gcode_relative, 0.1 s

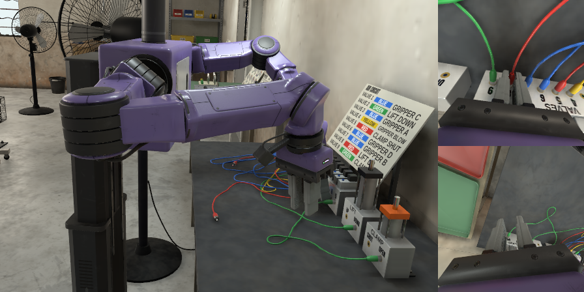R 428 -360 213, 14 14 -98, -70 72 0, 23. L 560 93 43, 28 5 -96, -16 99 0, 12. Base. Camera 306 -1079 541, -6 95 -30, 100 8 5

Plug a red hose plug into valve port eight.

T2 G91 G1 X0.5 Y0.0 Z0.0 A0.0 B0.0 C0.0 S27.1
